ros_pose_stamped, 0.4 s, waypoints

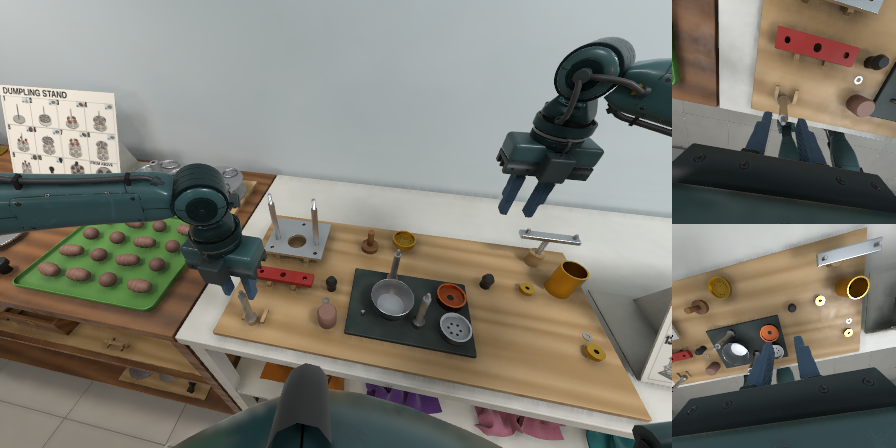R 447 -345 241, -1 0 -100, -28 -96 1, 29. L 407 136 122, 0 0 -100, -28 -96 0, 34. Base. Camera 112 -7 539, 73 -7 -68, -9 -100 0
right_pose: {position: {x: 0.4465, y: -0.3452, z: 0.2407}, orientation: {x: 0.990, y: -0.140, z: -0.006, w: 0.002}}
right_gripper: {position: 0.0286}
left_pose: {position: {x: 0.4066, y: 0.1360, z: 0.1218}, orientation: {x: -0.990, y: 0.144, z: -0.002, w: 0.000}}
left_gripper: {position: 0.0336}
base: {forward: 0.0000, left: 0.0000, turn_left: 0.000}

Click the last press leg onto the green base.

right_pose: {position: {x: 0.4466, y: -0.3449, z: 0.2407}, orientation: {x: 0.990, y: -0.140, z: -0.006, w: 0.002}}
left_pose: {position: {x: 0.4071, y: 0.1359, z: 0.0871}, orientation: {x: -0.990, y: 0.144, z: -0.002, w: 0.000}}
base: {forward: -0.0002, left: 0.0002, turn_left: 0.000}
